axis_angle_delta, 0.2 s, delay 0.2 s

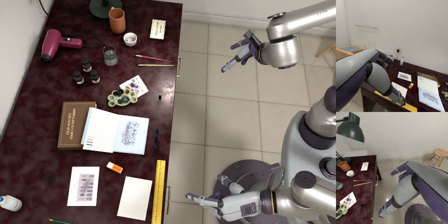R 465 -191 342, 55 4 -83, -25 -95 -21, 69, tips 17 -11 136, 28 113 138, 6 37 99, -11 31 88. L 469 260 316, 66 -35 -66, -63 -74 -24, 68, tips 17 11 136, 28 -111 138, 6 -37 99, -11 -31 89. Camera 587 462 1121, 5 -45 -89, -97 -23 7

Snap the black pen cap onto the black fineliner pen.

right position: 2.3 -0.9 -3.1; rotation: -0.18 0.40 0.90 16.9; gripper: 4.2; thumb: 0.0 1.9 -0.1; index: -0.2 -2.0 -0.3; middle: 0.0 0.0 0.0; ring: 0.0 0.0 -0.1
left position: 7.0 -5.7 -2.5; rotation: -0.94 0.27 -0.23 6.7; gripper: 3.9; thumb: 0.0 -2.1 0.1; index: -0.2 2.2 0.1; middle: 0.0 0.1 0.0; ring: 0.0 0.0 0.0
